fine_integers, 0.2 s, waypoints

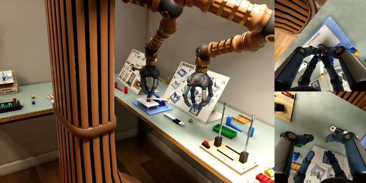R 443 -232 149, 0 0 -100, 44 90 0, 60, tips 0 -40 179, 39 0 179, 0 40 179, -40 0 179. L 394 118 111, -2 -3 -100, 7 100 -4, 14, tips 0 17 179, 17 0 179, 0 -17 179, -16 0 178. Base. Camera -525 -964 652, 57 74 -36, 80 -59 4
44285,-23220,14854,7139,30592,-41,6018,0,-4010,17909,3939,-20,17868,-30,3968,17875,-4009,29,17905,39427,11752,11127,-1129,-31157,544,1419,0,1675,17868,1709,17,17869,36,-1704,17909,-1606,38,17825,0,0,0

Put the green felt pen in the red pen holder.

44270,-23230,14861,7138,30593,-44,6032,0,-3978,17928,3953,-28,17863,-29,3983,17871,-3991,46,17841,39420,11753,11149,-1129,-31155,550,2229,0,2061,17852,2035,17,17863,35,-2146,17907,-1979,37,17817,1,-7,-4
